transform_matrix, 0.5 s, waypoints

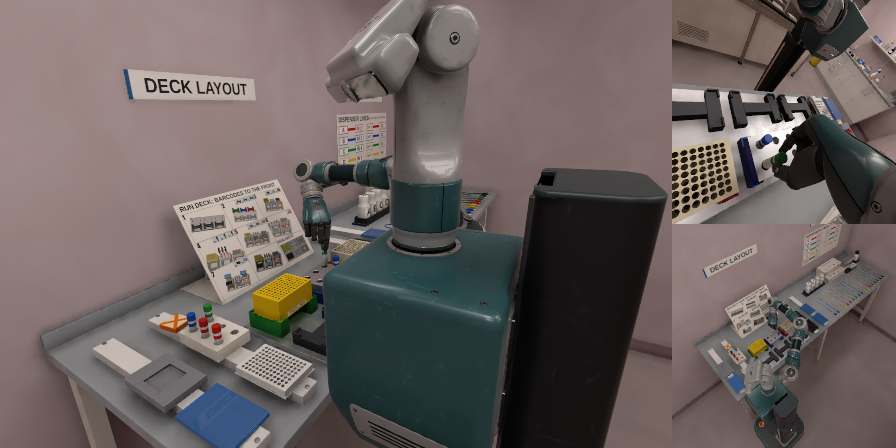R 477 -410 126, -2 0 -100, -70 71 1, 5, tips 16 33 124, 16 61 125, 7 44 64, -10 43 57, -21 41 52. Base. Camera -66 356 489, 52 -80 -30, -84 -54 -4
matrix: -0.712 -0.702 -0.016 0.477 -0.702 0.712 0.000 -0.410 0.011 0.012 -1.000 0.126; gripper: 0.005; thumb: 0.016 0.033 0.124; index: 0.016 0.061 0.125; middle: 0.007 0.044 0.064; ring: -0.010 0.043 0.057; little: -0.021 0.041 0.052
base: 0.000 0.000 0.000

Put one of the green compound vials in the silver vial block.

matrix: -0.712 -0.702 -0.016 0.477 -0.702 0.712 0.001 -0.408 0.011 0.012 -1.000 0.105; gripper: 0.000; thumb: 0.016 0.039 0.122; index: 0.017 0.054 0.123
